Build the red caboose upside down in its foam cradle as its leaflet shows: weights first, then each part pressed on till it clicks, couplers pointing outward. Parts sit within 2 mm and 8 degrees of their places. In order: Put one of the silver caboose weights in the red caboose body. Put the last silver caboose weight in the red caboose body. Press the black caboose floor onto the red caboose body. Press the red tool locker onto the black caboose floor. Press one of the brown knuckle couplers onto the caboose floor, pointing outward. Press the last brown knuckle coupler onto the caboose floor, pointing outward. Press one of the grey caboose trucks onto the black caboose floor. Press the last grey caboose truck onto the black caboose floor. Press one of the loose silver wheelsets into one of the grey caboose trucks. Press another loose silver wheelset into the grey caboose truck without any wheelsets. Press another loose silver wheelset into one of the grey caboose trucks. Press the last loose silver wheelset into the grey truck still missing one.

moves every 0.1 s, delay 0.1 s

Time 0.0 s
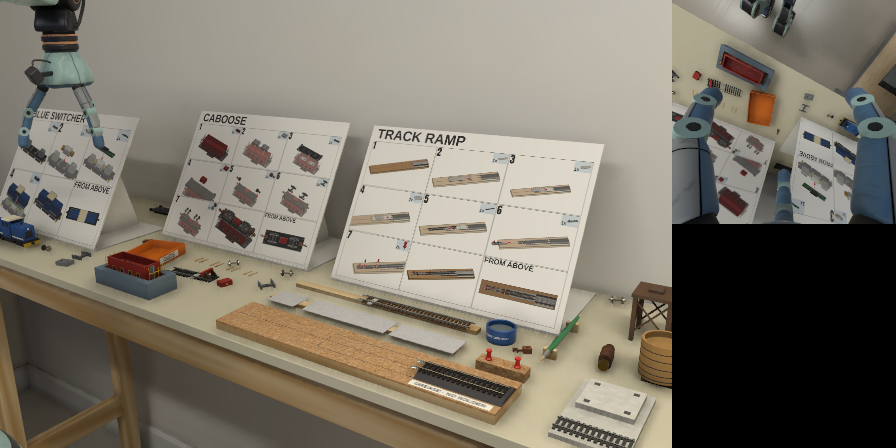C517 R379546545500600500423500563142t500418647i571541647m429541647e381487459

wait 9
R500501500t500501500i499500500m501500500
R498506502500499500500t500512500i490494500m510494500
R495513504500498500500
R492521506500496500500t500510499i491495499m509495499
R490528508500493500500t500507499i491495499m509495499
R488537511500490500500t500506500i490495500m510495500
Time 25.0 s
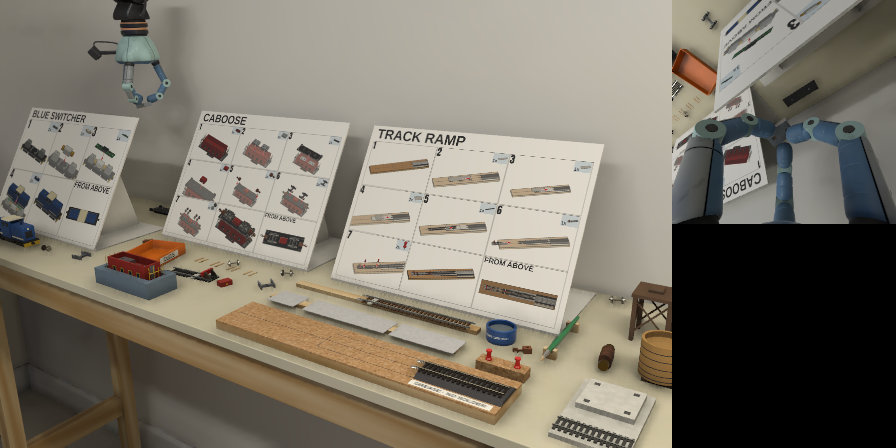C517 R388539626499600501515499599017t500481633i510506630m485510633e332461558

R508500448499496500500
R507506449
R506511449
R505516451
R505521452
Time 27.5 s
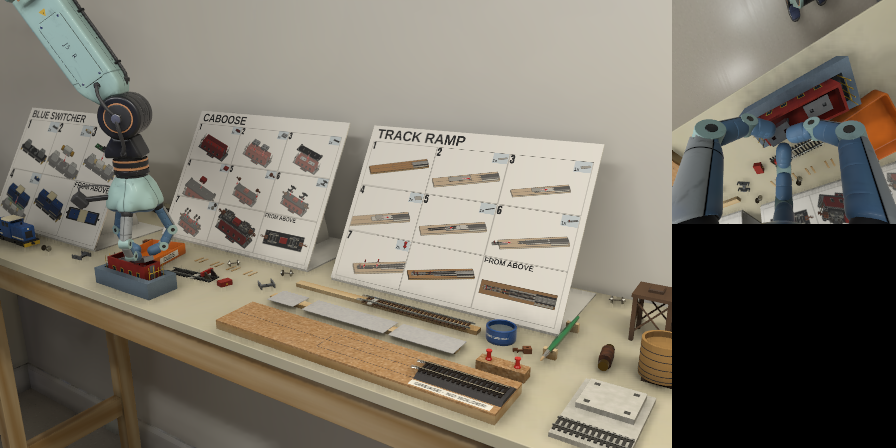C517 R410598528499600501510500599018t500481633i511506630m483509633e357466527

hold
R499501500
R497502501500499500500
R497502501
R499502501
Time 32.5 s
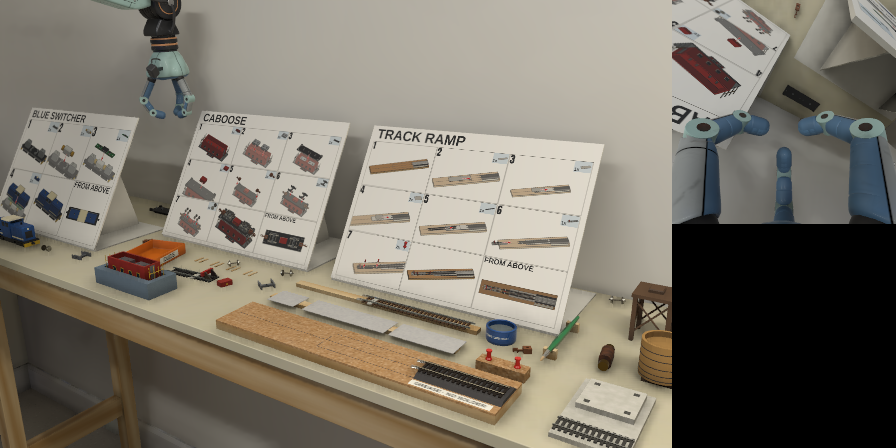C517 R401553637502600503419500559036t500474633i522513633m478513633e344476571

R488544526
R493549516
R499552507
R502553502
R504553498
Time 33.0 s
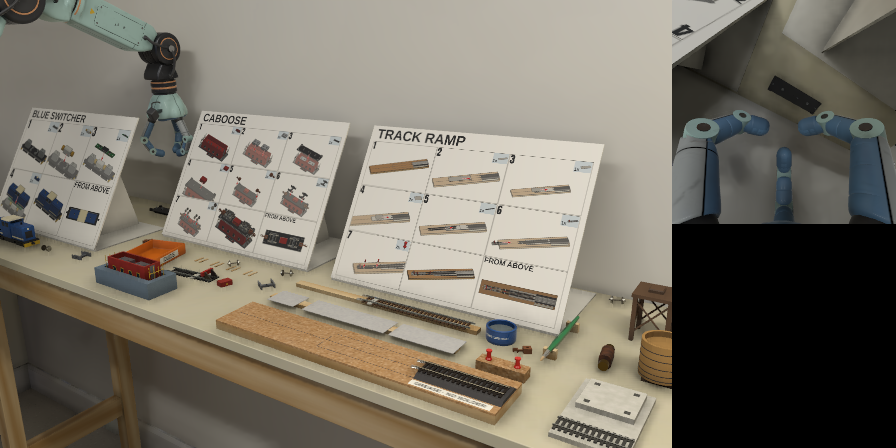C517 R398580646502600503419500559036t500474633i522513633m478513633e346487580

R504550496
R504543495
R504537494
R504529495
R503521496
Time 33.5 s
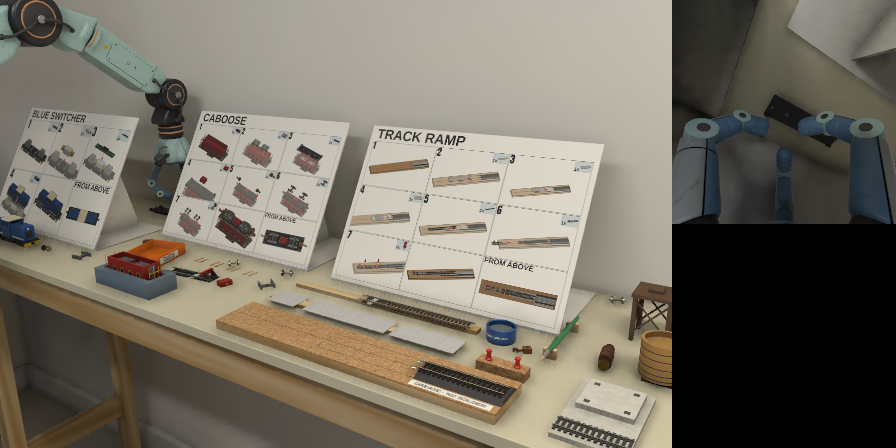C517 R400603643502600504419499559036t500474633i522513633m478513633e351497583

R501511498
hold
hold
hold
R501504500t500494500i506503500m495503500
R501508500
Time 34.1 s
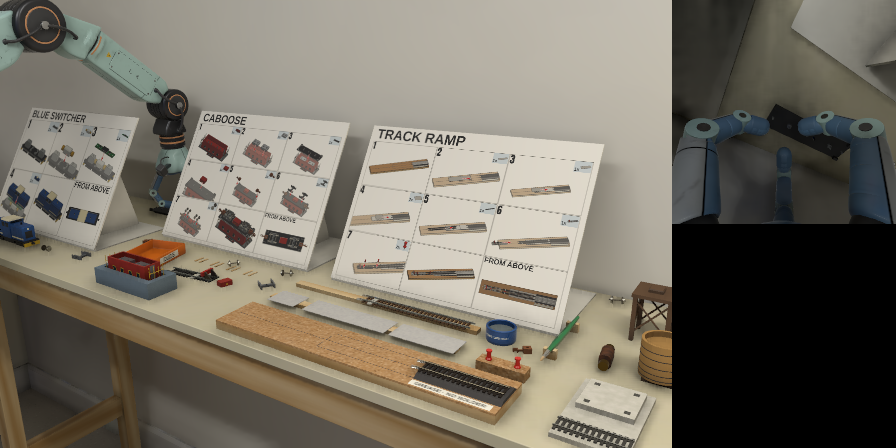C517 R401606643502600504419500559036t500474633i522513633m478513633e352499583

R501511500
R501511500
R500510500
R500507500
hold
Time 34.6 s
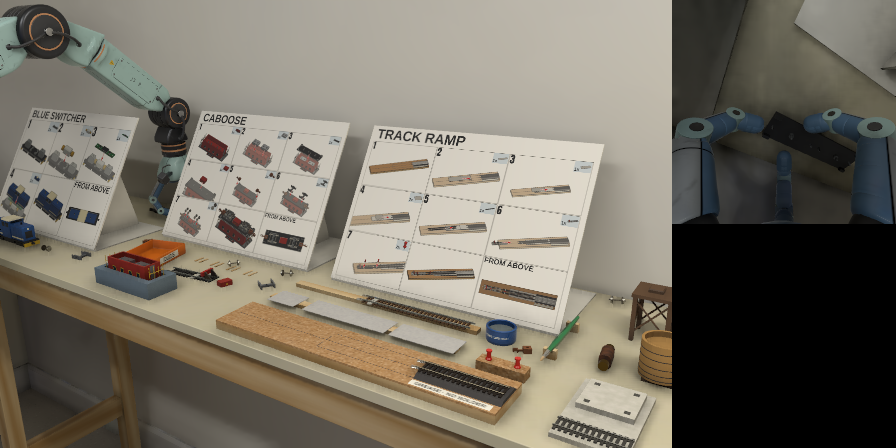C517 R401611643502600504419500559048t500468633i528516633m473516633e353502584

R500501500
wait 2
Rt500505500i496498500m503498500
hold
Ri495498500m505497500
Rt500506500i495498500m505497500
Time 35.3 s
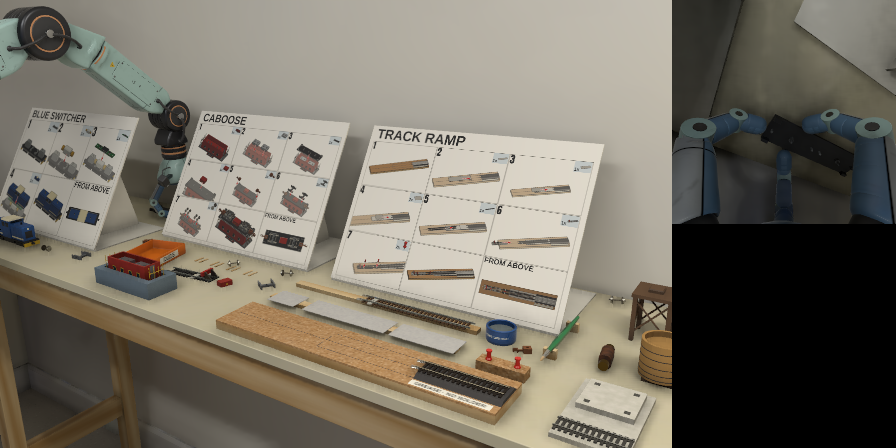C517 R401612643502600504419500559041t500472633i525514633m475514633e353502584

Rt500506500i495497500m505497500
Rt500500499i499499499m502499499
Rt500501498i496498497m505498496
Rt500502498i494497497m506497496
Ri494497497m507497496
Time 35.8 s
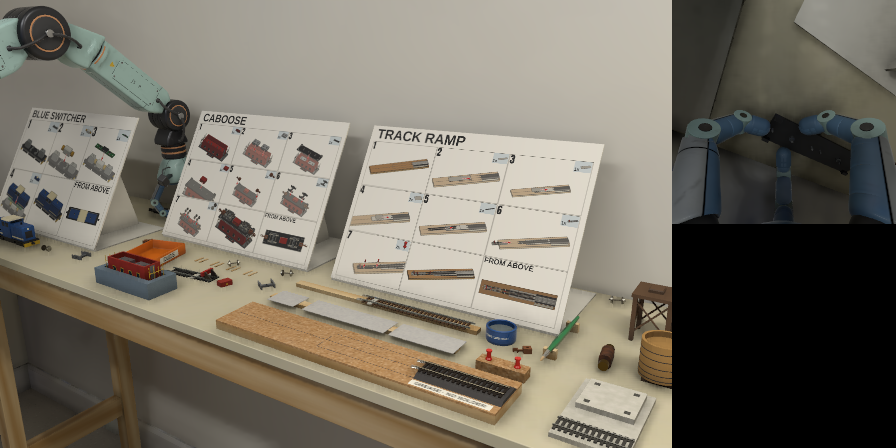C517 R401612643502600504419500559036t500474632i523513633m477513633e353502584

Rt500502499i495498498m505498497
R500498501
R499491502
R498482503i495499498
R497472503
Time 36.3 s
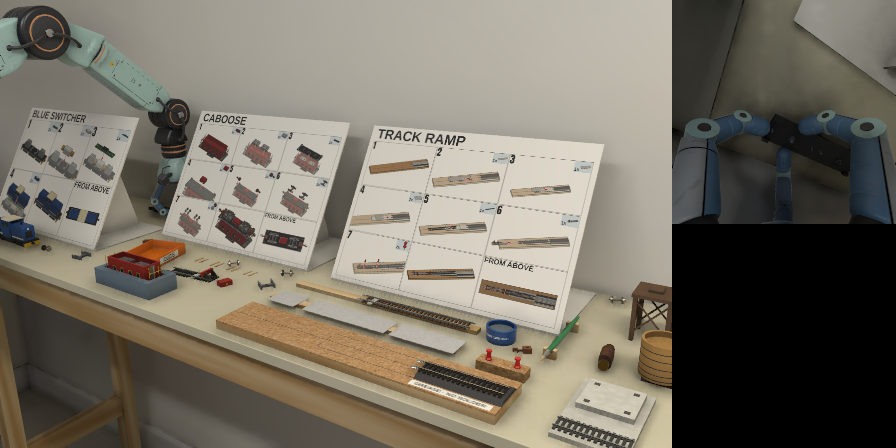C517 R401609643502600504419500559036t500474632i523513633m477513633e352500584

R496464504
R495456505
R494450506
R495447504
R497448501i494498497m507498497
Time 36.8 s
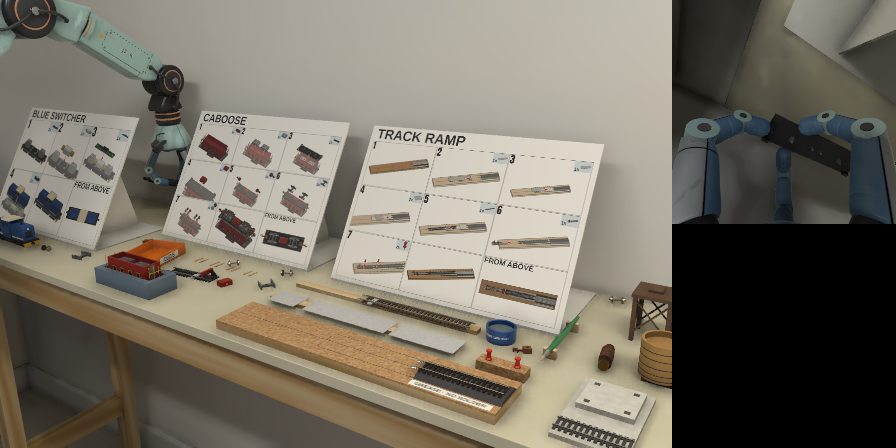C517 R398586646503600504419500559036t500475632i523513633m477513633e347488580

R500447497t500503499
R504447493i493498497m508497496
R509450486
R514452480500502500500
R518460473500509501500
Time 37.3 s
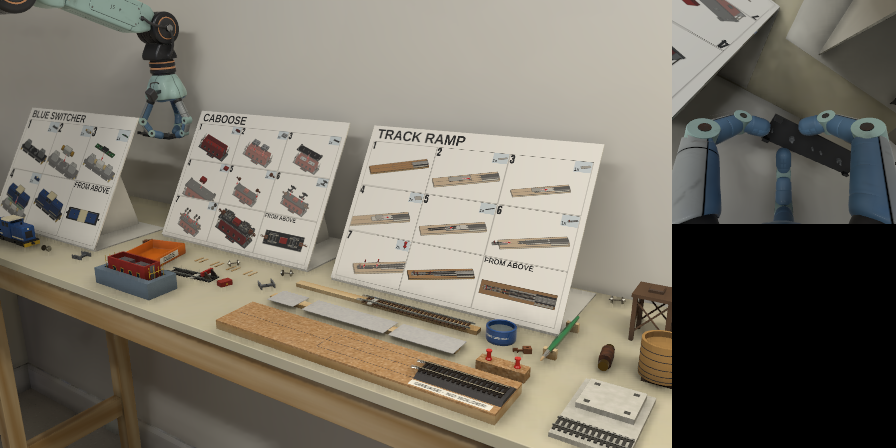C517 R400557641503600504420500560036t500475632i523513632m477513633e344477572

R522466467500515501500
R526470463499519500500
R526474462499521500500
R526477460500522500500
R527477458500523500500
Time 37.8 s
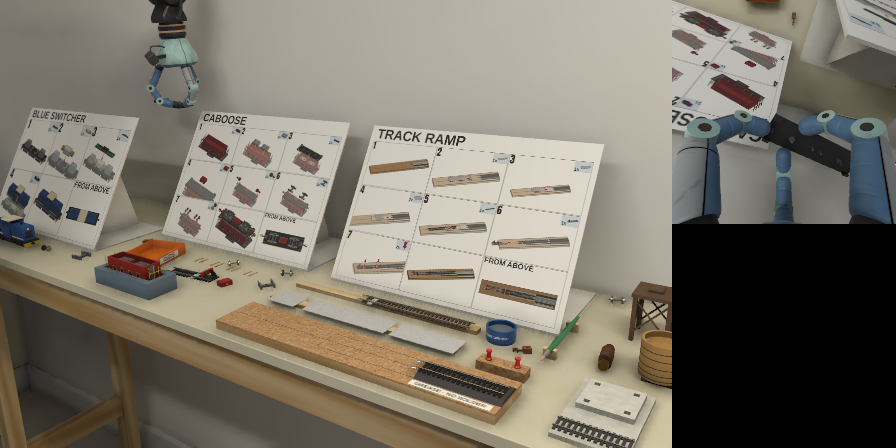C517 R413540622503600503443499582036t500475632i523513632m477513633e347471562

R526478457499523500500
R525480457499524500500
R524480456500525500500
R523482456500526500500
R522483454499528500500
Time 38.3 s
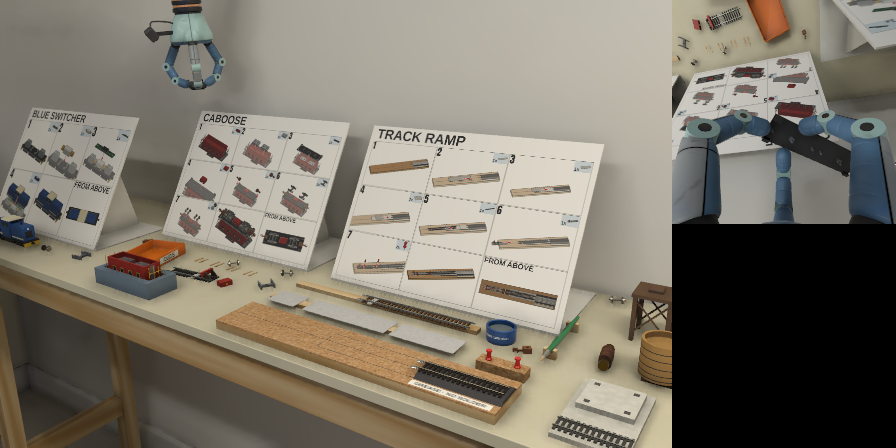C517 R428528599505600502486499599036t500475632i523513632m477513633e351469552

R521484453499529500500
R518488451499532500500
R515492450499535500500
R511498448500539500500
R506506451500540500500
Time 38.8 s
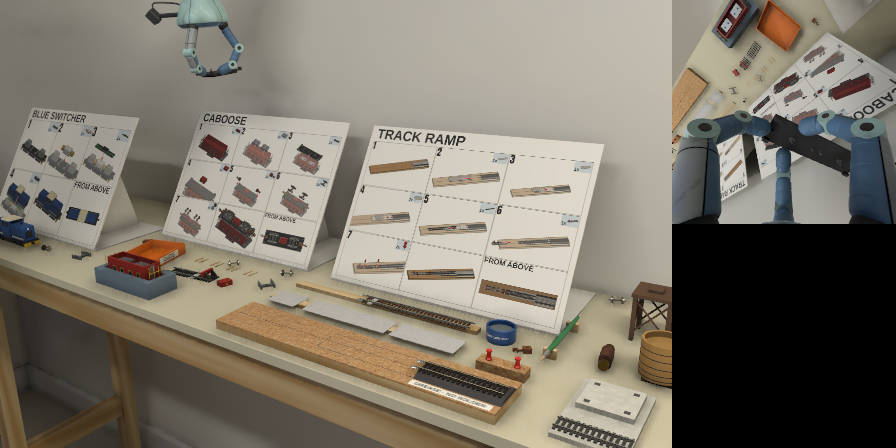C517 R438522572504600498546500589036t500475632i523513632m477513633e354467541

R497517456499541500500
R490527461499542500500
R482534469500540500500
R476539477500535500500t500502499i493499497m508498496
R472543483499530500500
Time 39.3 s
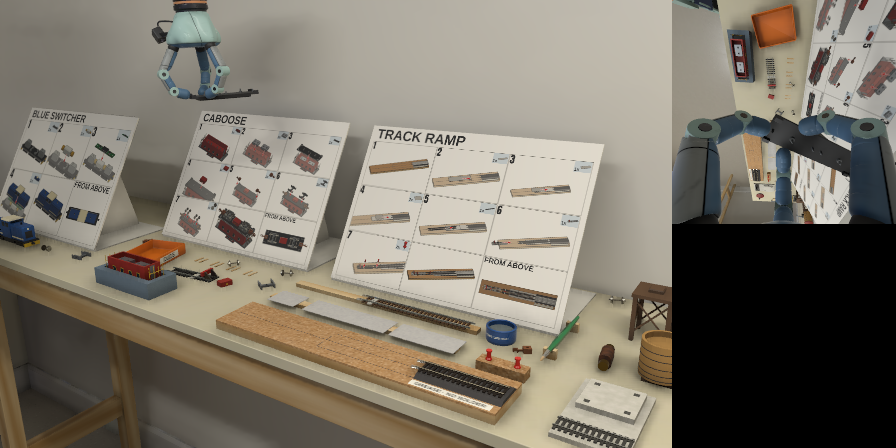C517 R433535551501600496595500532036t500475632i523513632m477513633e348460534

R471543488500526501500
R470543491500523501500
R469542493500520500500
R468542494500518500500t500501499
R468542494500517500500
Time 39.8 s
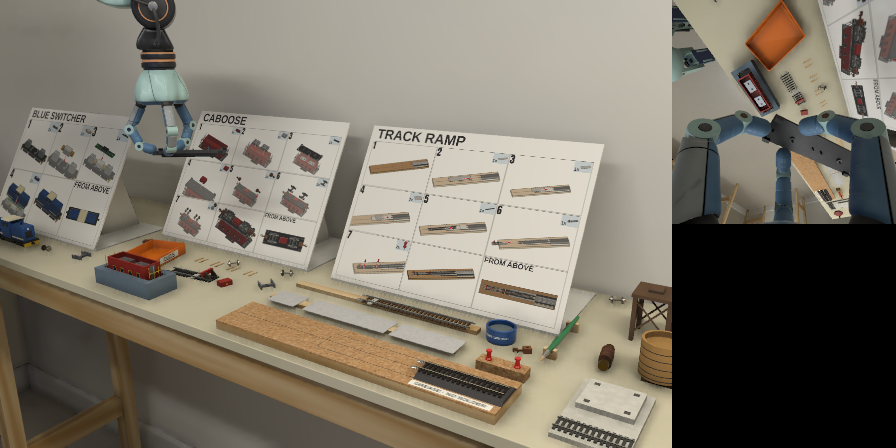C517 R417559545499600495599500487036t500475632i523513632m477513633e342457532

R468543493500517500500
R470542492500516500500t500501500m509499496
R472541490500515501500
R476540489500515501500
R483535491500513500500
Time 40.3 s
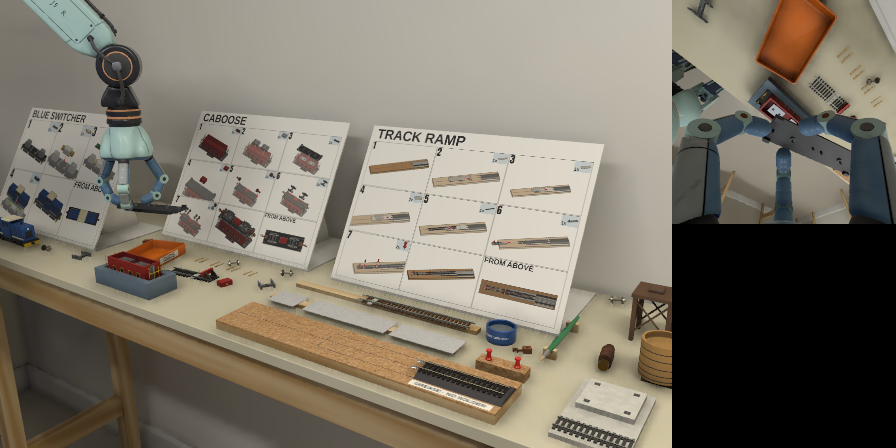C517 R401583540497600495590501457036t500475632i523513632m477513633e344458532

R488530494500511500500
R493523497500509500500
R497516499500506500500
R499508499500503500500
hold
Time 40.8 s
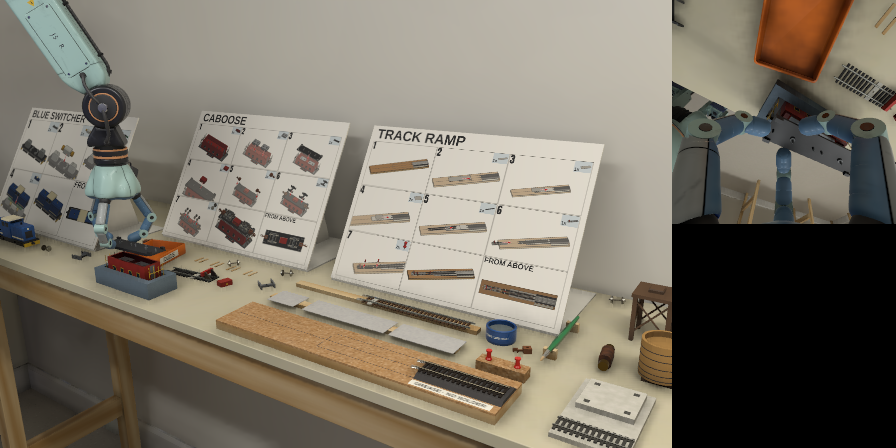C517 R396596537496600496582501442036t500475632i523513632m477513633e350462533

hold
hold
R500501501500501500500
R499503501501502500500
R499505500501502500500
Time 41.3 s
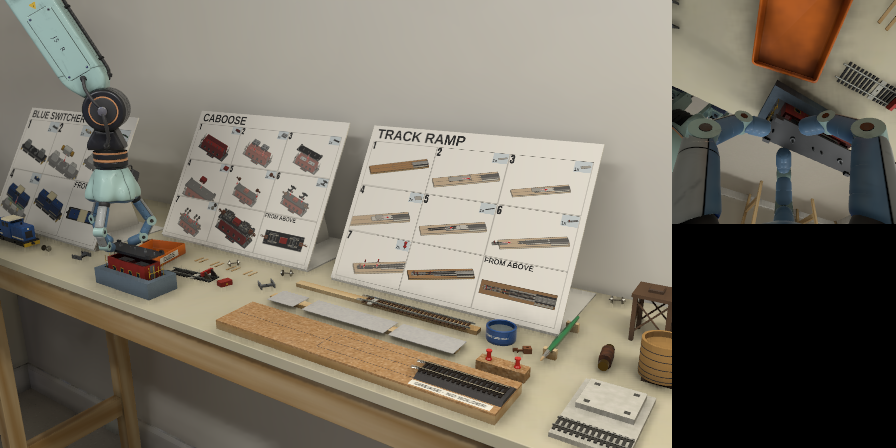C517 R396597537496600497581501441036t500475632i523513632m477513633e351462533

R500505500
R500504500
R500504500
R500504500
R500503500
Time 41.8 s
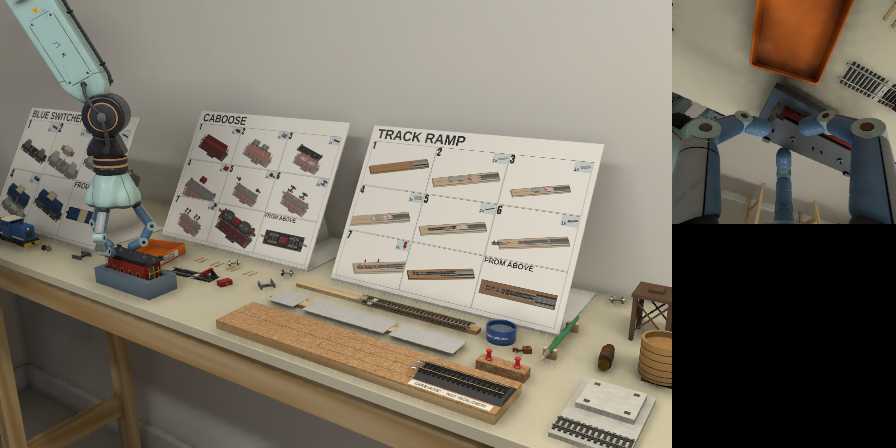C517 R396599537496600497580502440036t500475632i523513632m477513633e352464533

R500503500
hold
R500502500
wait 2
R500501500i496500499m505499498
R500498500500500499500t500501500i499500500m501500500
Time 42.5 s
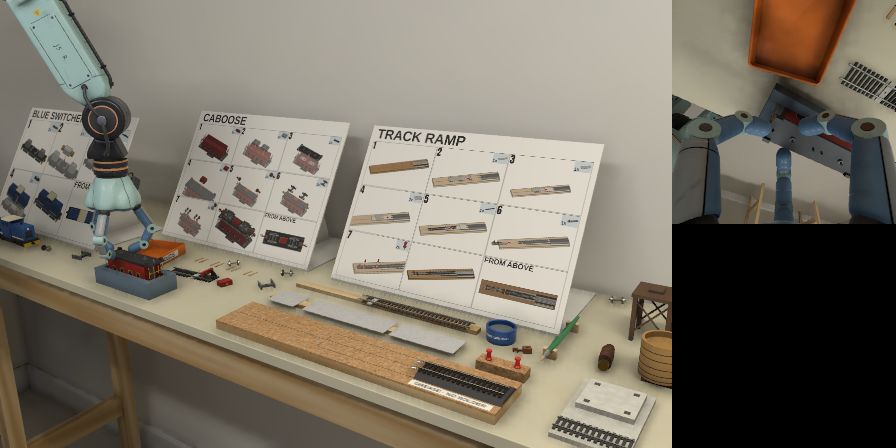C517 R396600537496600497580501440036t500475632i523513632m477513633e353464533

R500494500502500497500t500498500i502501500m498501500
R500490499503500496500t500496500i503502500m497502500
R498491493
R497495487501500499500t500497500i501501500
R496499485
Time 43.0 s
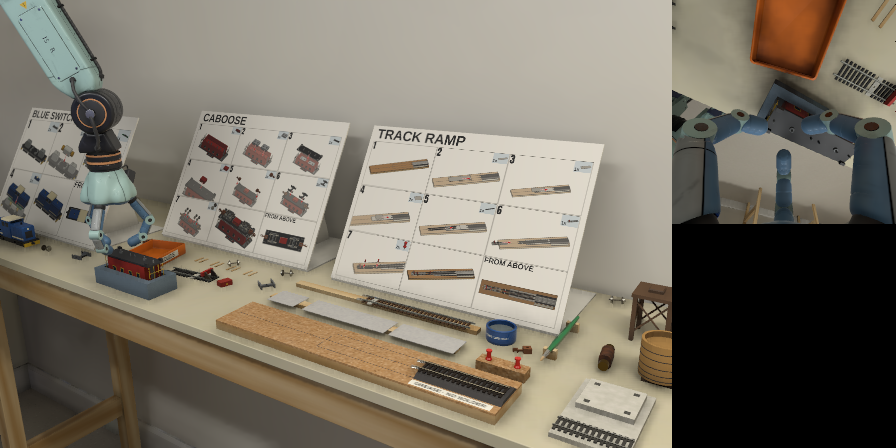C517 R395596535500600500580500440043t500472632i526515632m474515633e349461531

R497501486
R498503491t500499500
R499505497
hold
hold
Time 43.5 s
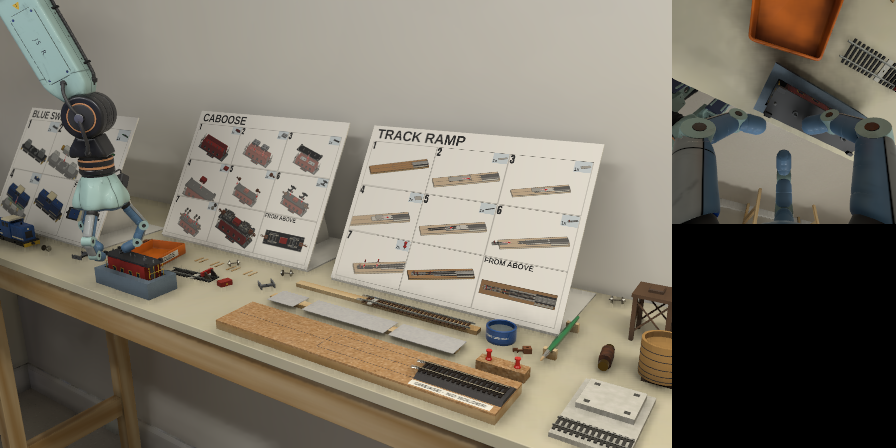C517 R394598531500600500580500440044t500470632i526515632m474515633e350461529

hold
R500501500
R500502500
R500504500
R499504500
R499503500
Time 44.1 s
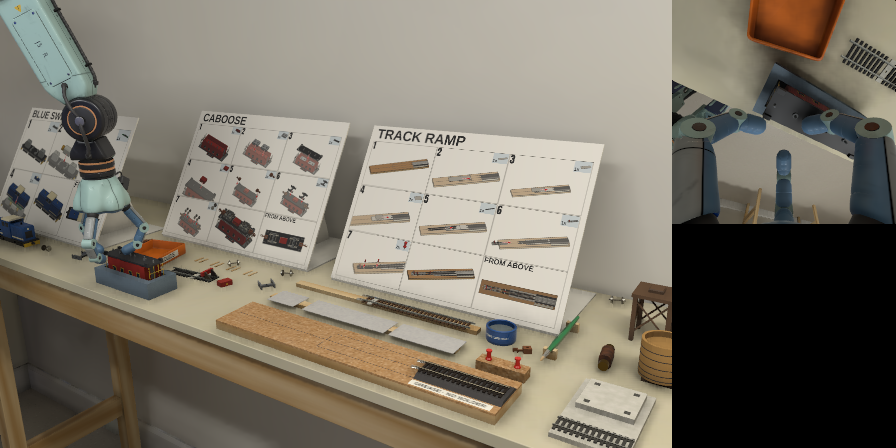C517 R394599531500600500580500440044t500470632i526515632m474515633e351462529

R500502500
R500502500
R500503500i501501501
R500503500
Ri501501502
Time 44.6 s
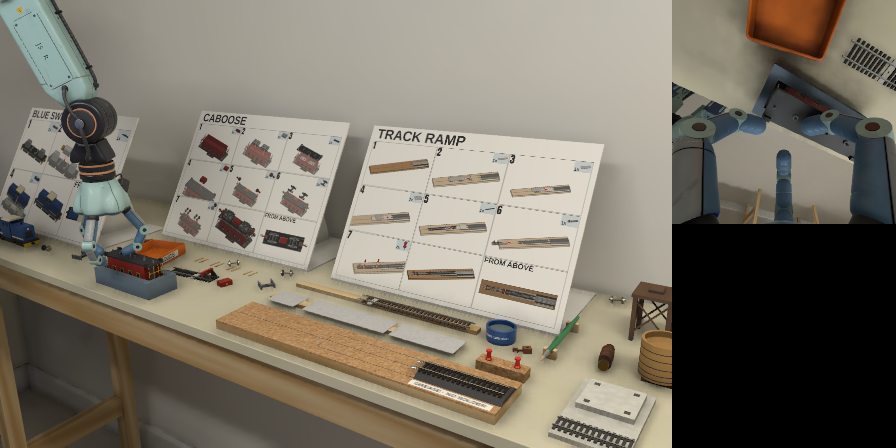C517 R394600531501600500580500440043t500470632i525515631m474515633e351462529

hold
R499502500
Ri502501503
Rt500506500i497499502m505497499
R500500500i497498502m505497500
R500496500i497498501
R501492500t500502500i496498500m503499500
R503488500500497500500t500501499i496498498m504498498
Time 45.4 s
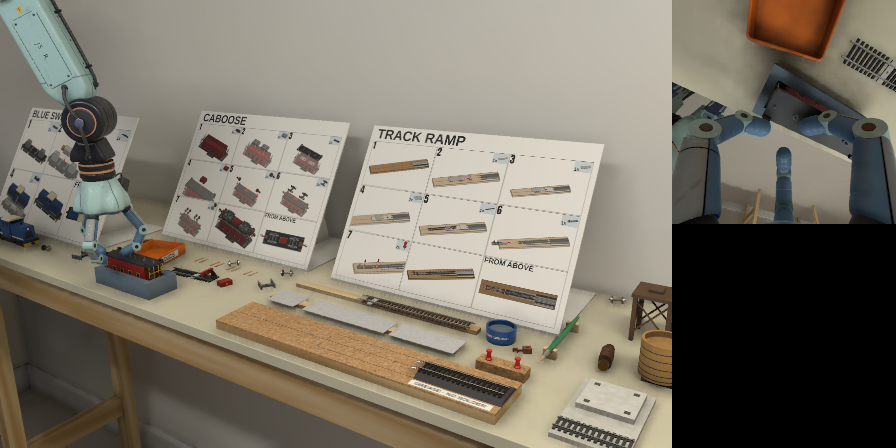C517 R394599531500600500580500440034t500476632i523513633m479512633e350461529

R512486499500491500500t500507496i488493493m512493492
R524486499500486500500t500501500i497498499m503498499
R536491499500480500500t500504498i494496497m506496497
R544496499500474501500t500497503i505503504m494504504
R548501498500470500500t500497502
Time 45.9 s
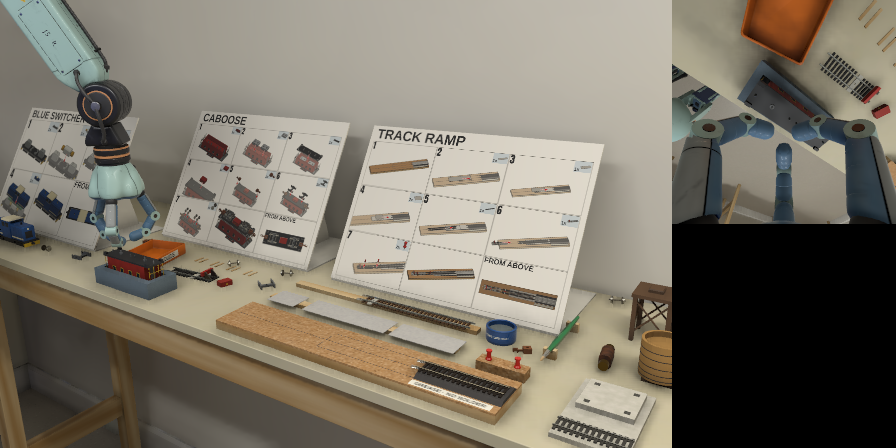C517 R407592531500600501593500463019t500480630i515508629m487508629e354464528

R550504498500468500500
R550506498500467500500
R549508498500467499500
R544512498500471499500
R539516499500474499500
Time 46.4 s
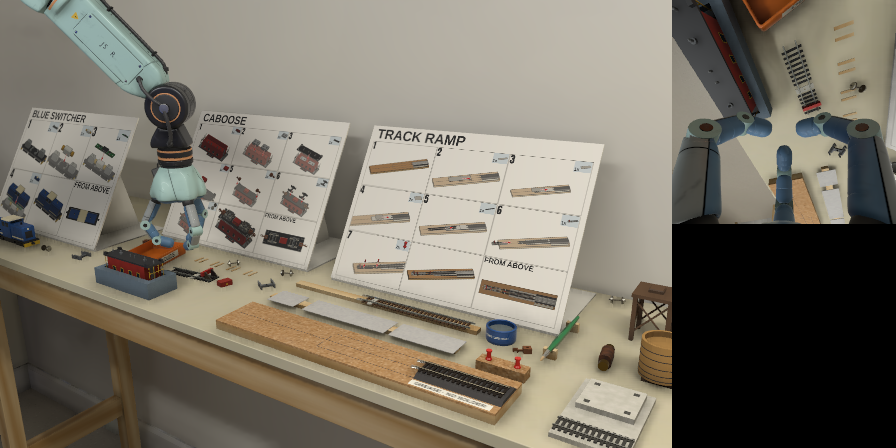C517 R434595530499600501597501523030t500477632i520512633m481512632e369479527

R528518500500480499500
R519519500500485499500
R511517500500491499500
R504513500500495499500
R501507500
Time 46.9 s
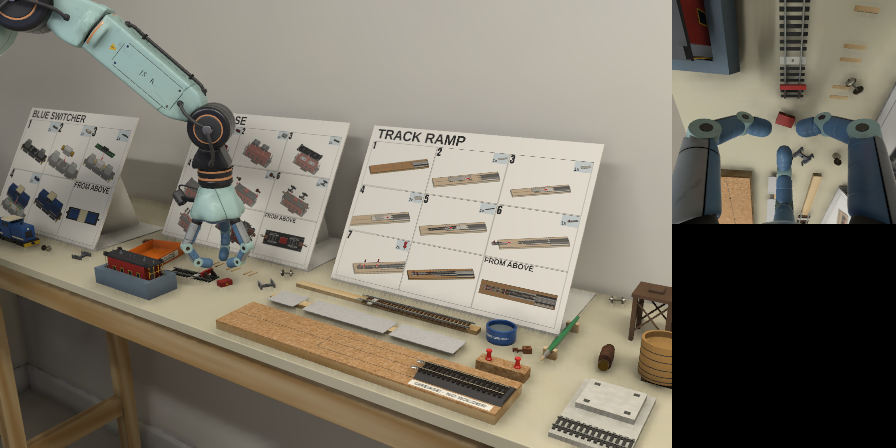C517 R445605530499600500586501550030t500477632i520512633m481512632e377490527

R500503500500499499500
hold
hold
R499506500
R499512500
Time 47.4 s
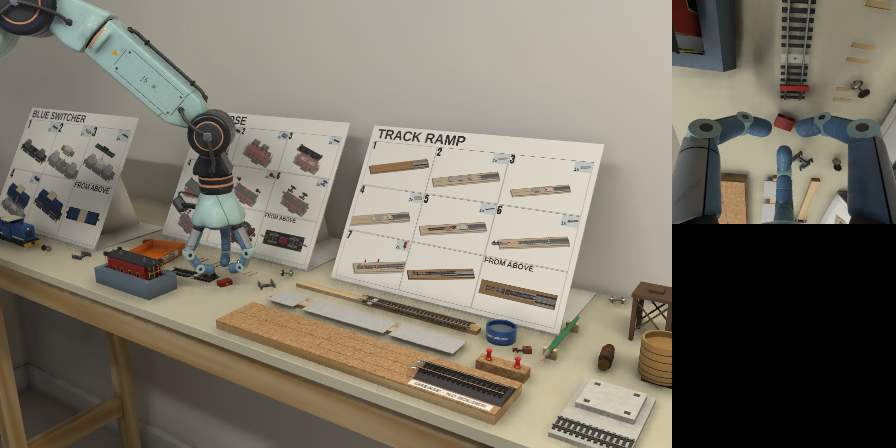C517 R445606530500600501586500552030t500477632i520512633m481512632e378491527

R500513500500499500500
R500511500
R500507500
hold
hold
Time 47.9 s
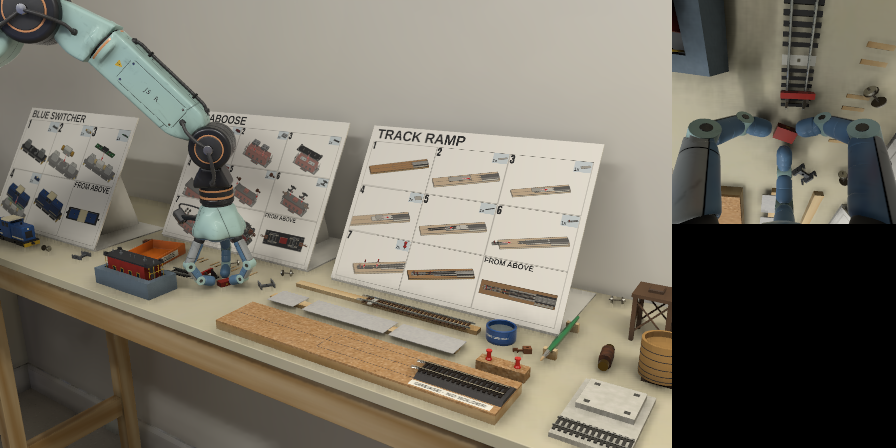C517 R445612530500600501585500553030t500477632i520512633m481512632e379494527

hold
Rt500506500i496497500m504497500
hold
Rt500505500i496497500m504497500
Rt500503500i495498500m504498500
Rt500503500i495498500m504498500
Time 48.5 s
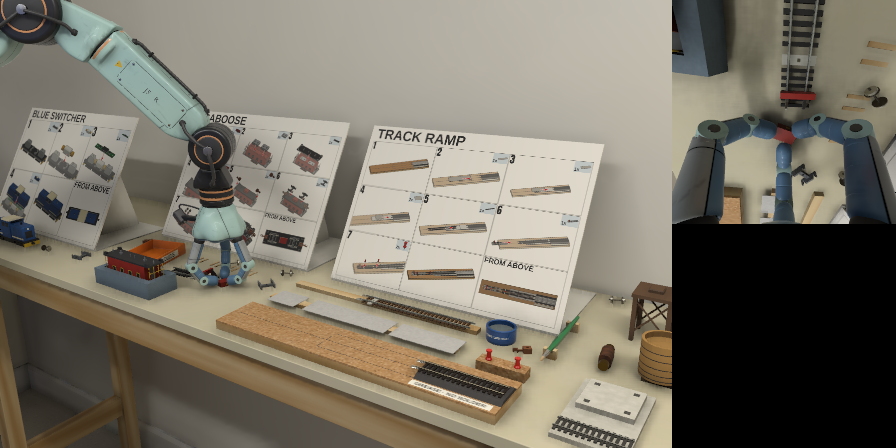C517 R445612530500600501585500552018t500483633i515508633m485509632e379493527

Rt500503500i495498500m504498500
Rt500499500i498499499m501499499
Rt500501498i496498496m504498497
Rt500503497i493497495m507497495
hold
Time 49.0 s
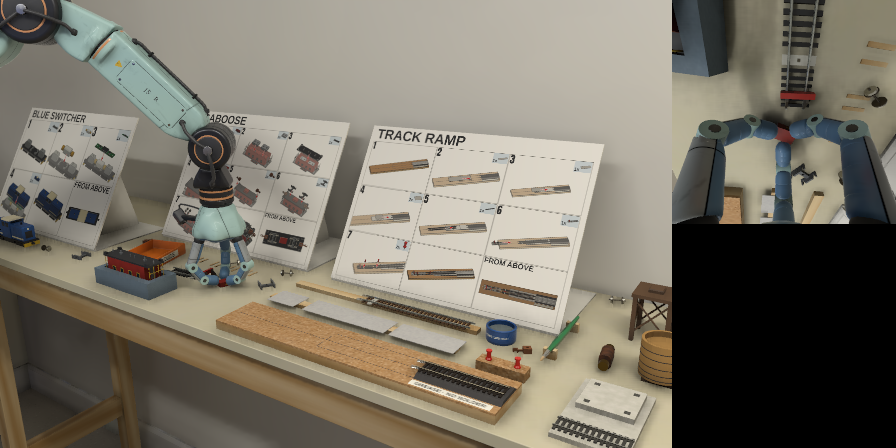C517 R445612530500600501585500552017t500484632i514508633m485508633e379493527

Ri494497496
hold
R500497500500501500500
R500490500500503500500
R497482500500508500500
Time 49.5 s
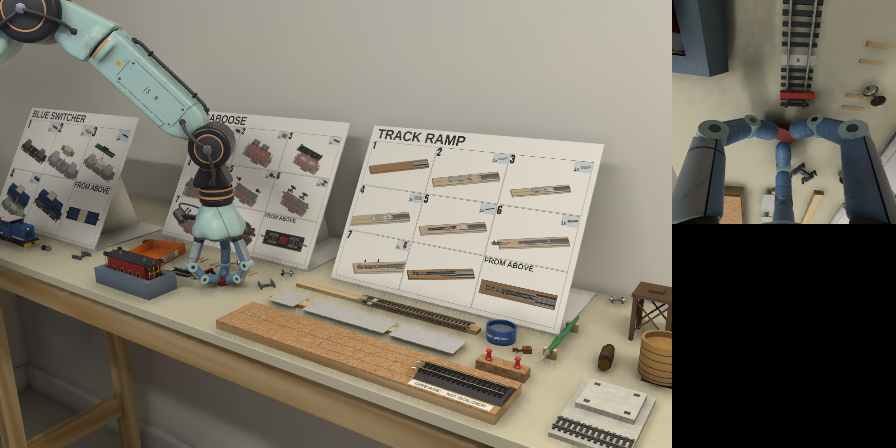C517 R445610530500600501586500551017t500484632i514507633m485508633e378492527

R493474500500515500500
R483470501500522501500
R470470501500529501500
R459476502500534500500
R452482503500538500500
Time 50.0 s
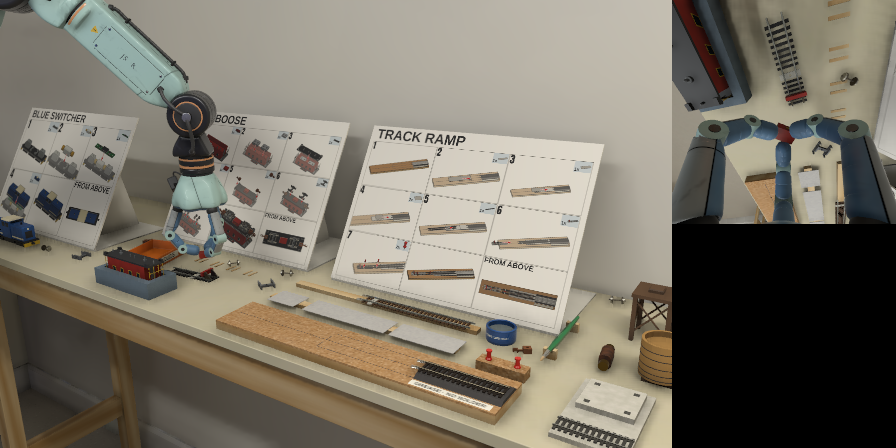C517 R433595530500600500600500507017t500484632i514507633m485508633e367476527

R451489503500538501500
R453494502500535501500
R458498501500529501500
R465501501500522501500
R475504502500515501500
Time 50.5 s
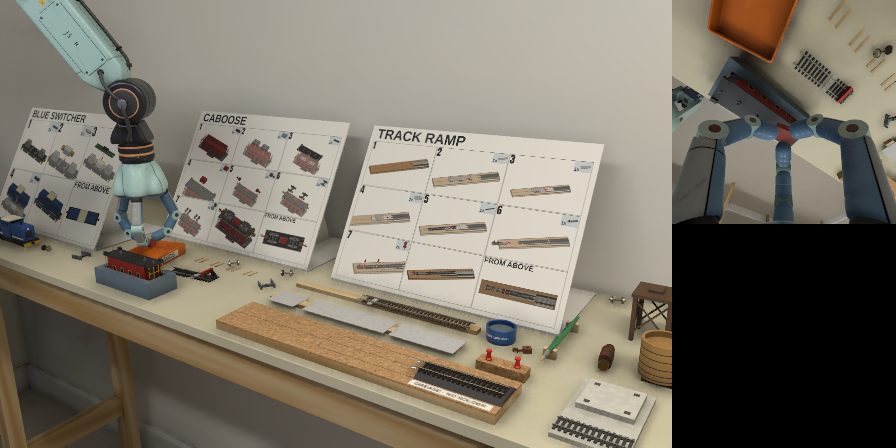C517 R409592531500600500587500450017t500484632i514507633m485508633e353463528

R485506501500509501500
R493506500500505501500
R498504500t500502499i493498495
hold
R500500500
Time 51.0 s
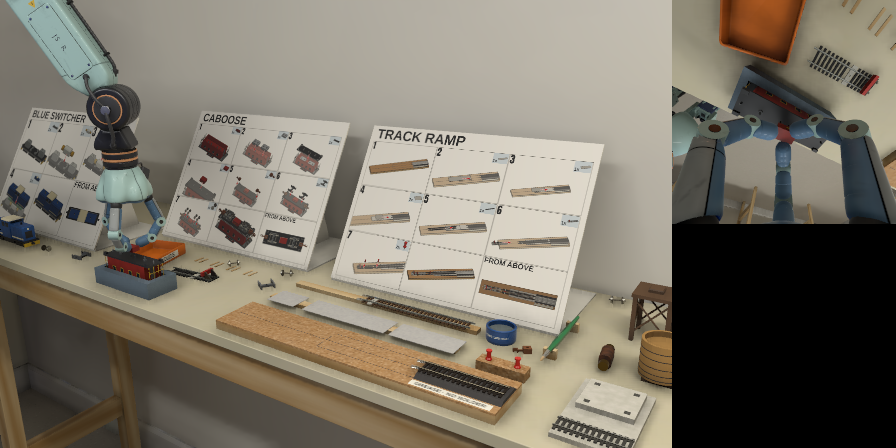C517 R405595531499600500581500442017t500484632i514507633m485507633e353463529

hold
R500501500500501500500
R500503501500502500500
R500505502
R500505501500501499500
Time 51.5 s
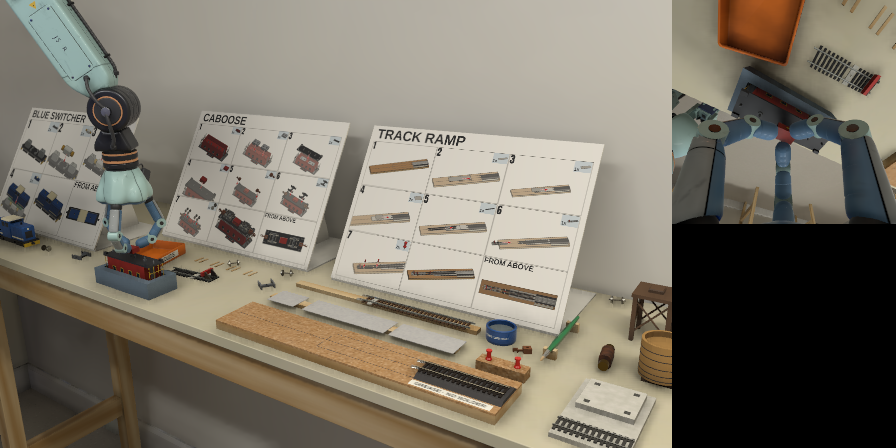C517 R404596531499600500580500441017t500484632i514507632m485507633e353464529

R500504500
R500503500
R500503500
R500503500i493498496m508498495
R500503500
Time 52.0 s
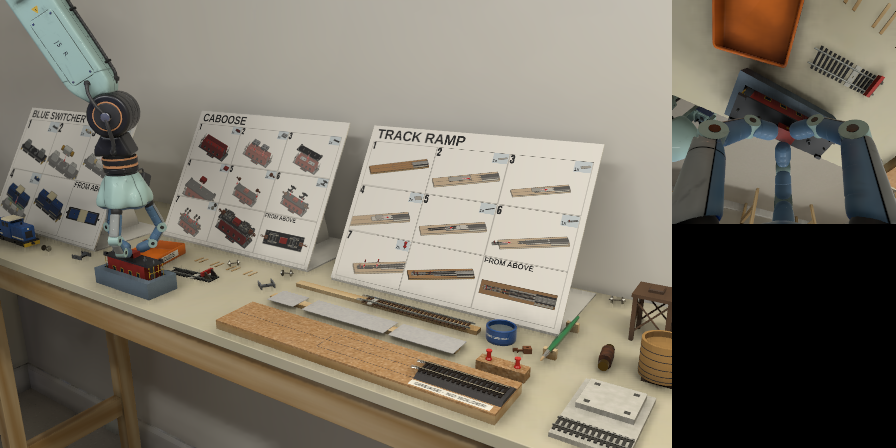C517 R405598531500600500580500440017t500484632i514508632m485507633e354464529

R500503500
hold
R500502500t500502500
hold
hold
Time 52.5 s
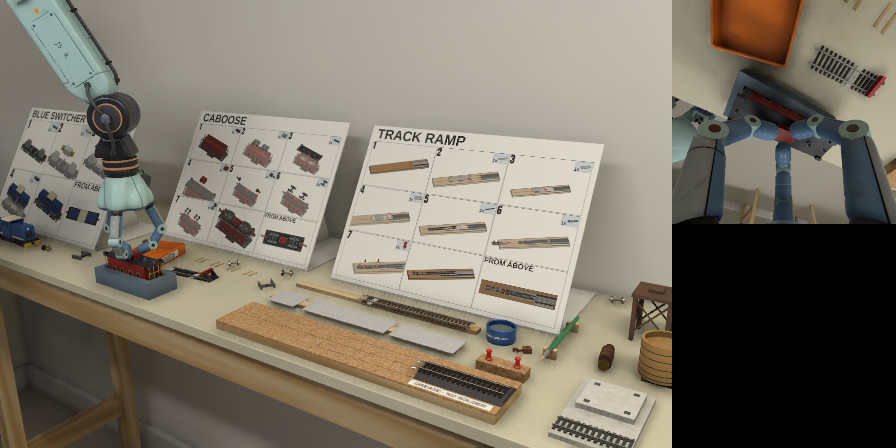C517 R405598531500600500580500440017t500484632i514508633m485508632e355465529

R500501500t500501500i496499498m505499498
R500499500t500500499i499500500m501500500
R500493501500501500500t500498500i502501500m498501500
R499487505t500496500i503502500m497502500
R497486516501502501500
R496489528501503501500
R495495541501504501500t500499501i501501500
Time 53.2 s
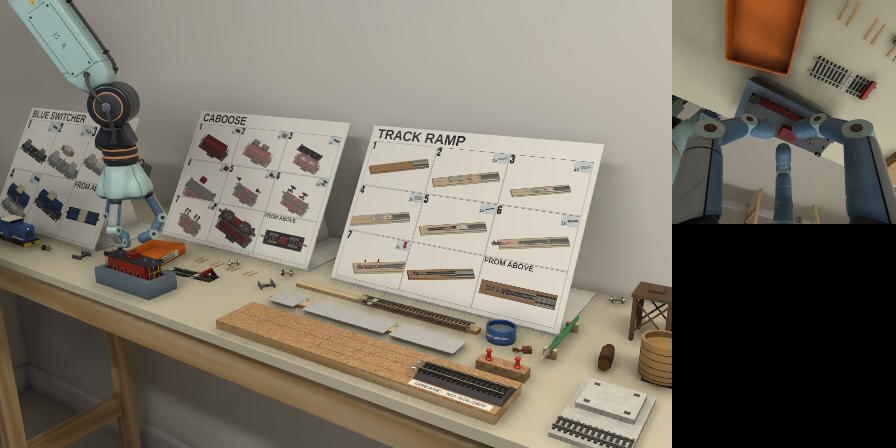C517 R403593538500600501578501438024t500480632i517510633m482510633e351462532

R493500549501505501500
R492504552501506501500
R492506552501506502500
R492509553502506502500
R492511552502506501500
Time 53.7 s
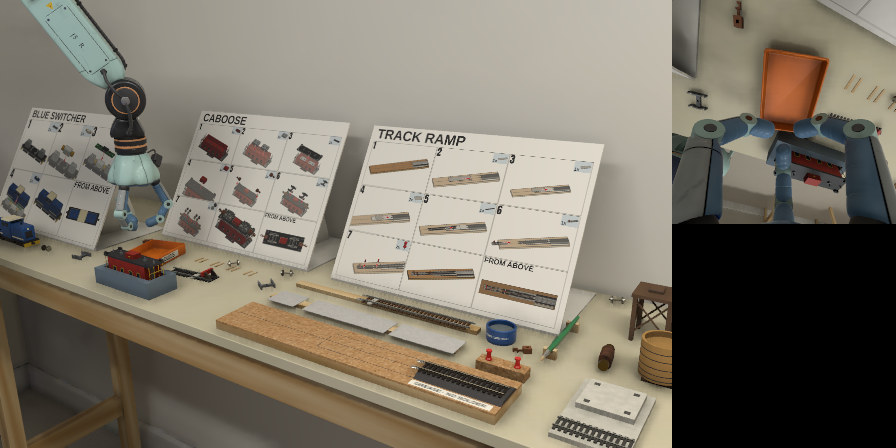C517 R399595566497600502571503430025t500480633i518510633m482510633e350465544

R493512550502505501500
R493513545502505501500
R494514537502504501500
R496515528502503500500
R498515517
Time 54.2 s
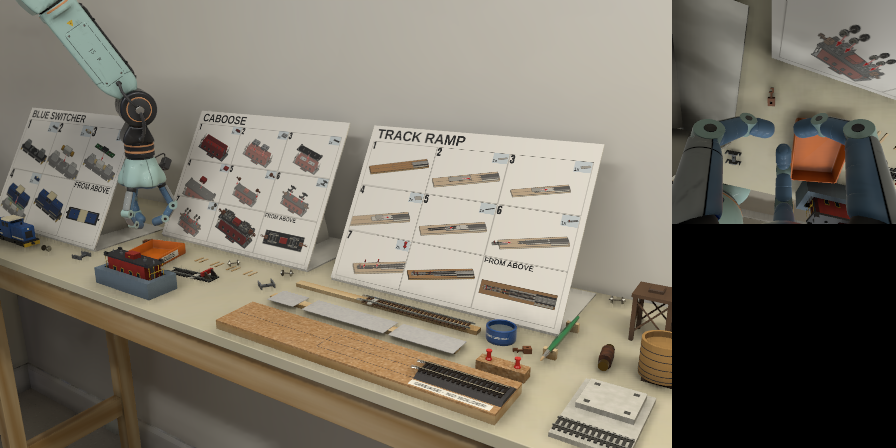C517 R395602588496600504565505424025t500480633i518510633m482510633e352472556

R499513508501501500500
R500507502
hold
hold
hold
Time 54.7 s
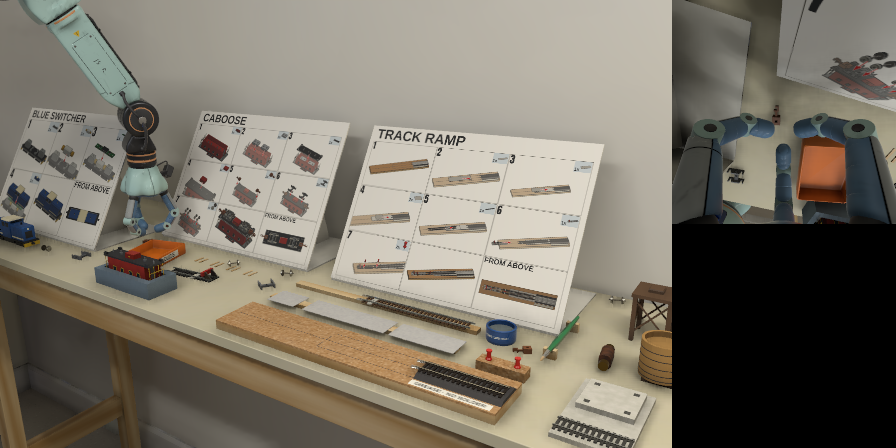C517 R395606590496600505564506423025t500480633i518510633m482510633e353474558

R498502502502500500500
R496504504504500499500
R495505504504500499500
R495506503503500499500
R497509502502500499500
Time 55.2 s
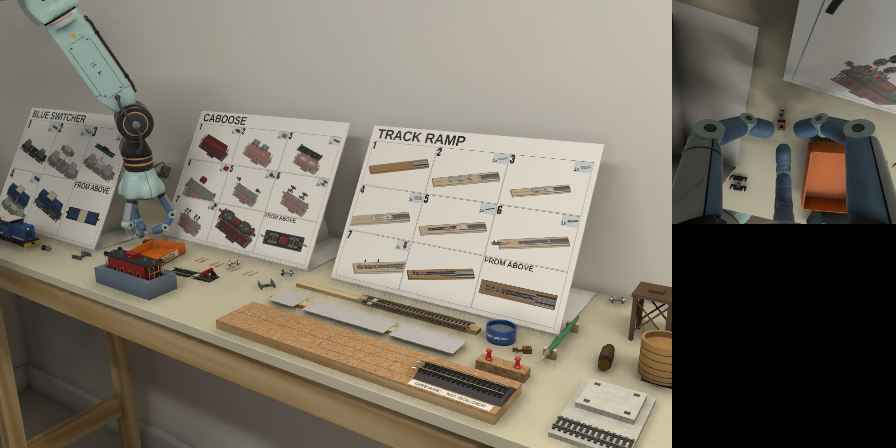C517 R393608592497599510564509424025t500480633i518510633m482510633e353474558

R499510501
R500509500
R500506500
R499503499
hold
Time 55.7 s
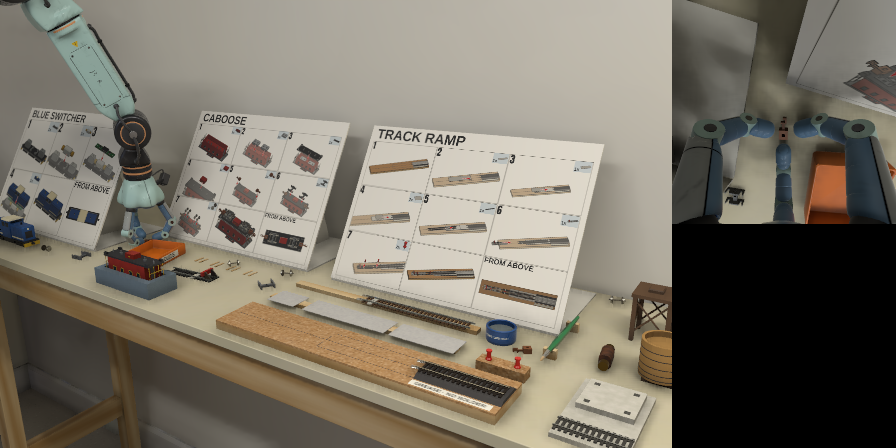C517 R392612592498599511564510424025t500480633i518510633m482510633e355477560

R500500500
hold
Rt500505500i495497500m505498500
hold
Rt500505500i495497500m505498500
Rt500504500i495497500m505497500
Rt500504500i495497500m505497500
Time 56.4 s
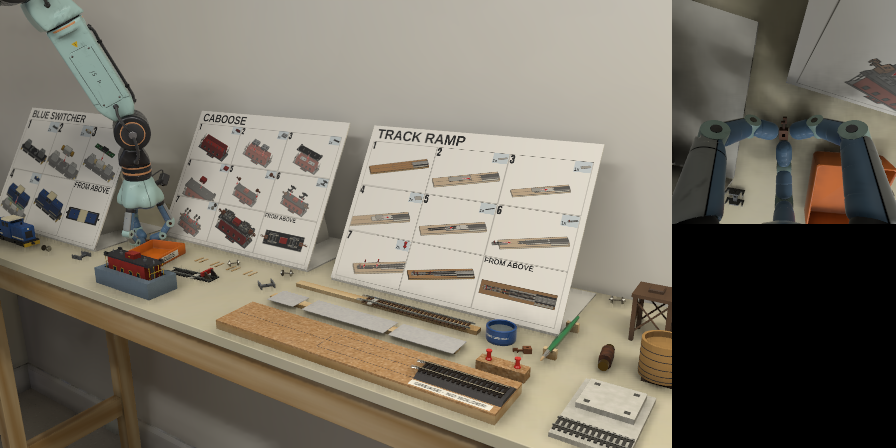C517 R392612592498599511564510424014t500485633i513507633m487508633e355477560

Rt500504500i495497500m505497500
Rt500499500i497498499m505497499
Rt500502498i497498497m503498497
Rt500504496i494497494m505497495
hold
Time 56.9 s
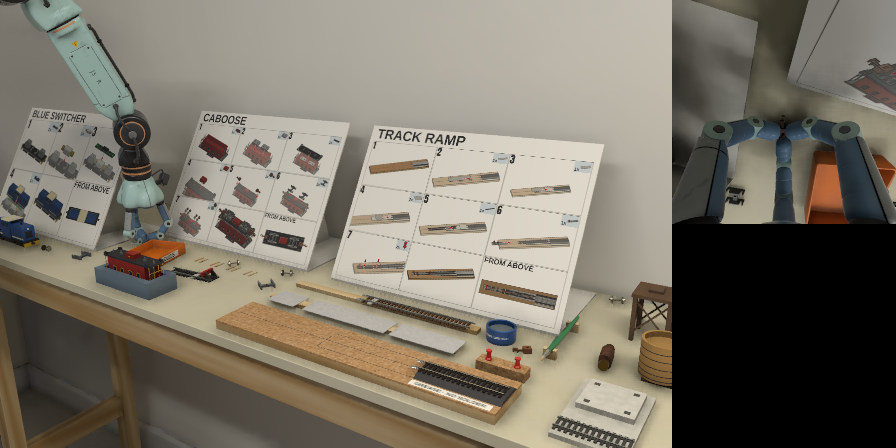C517 R392612592498599511564510424008t500487633i510505634m490505633e355477560

Rt500505497
hold
R500499500
R501495497500499500500
R501489493500496500500
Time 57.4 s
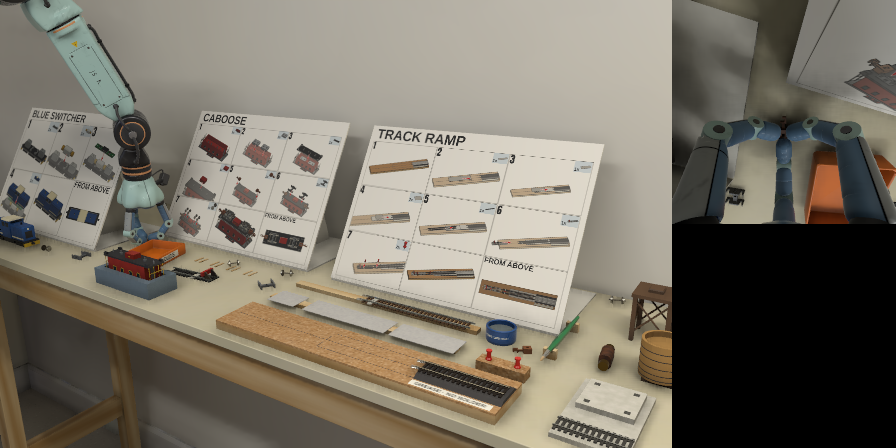C517 R393611592498599511564510424008t500487633i510506633m490506633e354476559

R502485484500491500500
R504482474500486500500
R504479466500479500500
R503476459500473500500
R501475456499469500500
